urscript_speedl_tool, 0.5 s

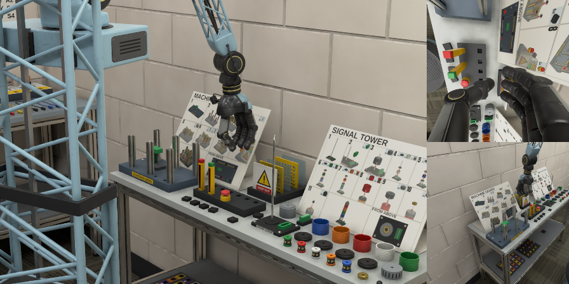R 79 623 2161, 10 99 8, 75 -13 65, 13, tips 0 -19 176, 30 17 178, 0 17 178, -30 17 178. Camera 802, 0 28 96, 100 0 0

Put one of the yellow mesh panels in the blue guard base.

speedl(in_tool([-0.073, 0.059, 0.020, -0.02, 0.00, 0.00]), a=5)
rq_move(233)
set_thumb([0.000, 0.000, 0.000])
set_index([0.000, 0.000, 0.000])
set_middle([0.000, 0.000, 0.000])
set_ring([0.000, 0.000, 0.000])
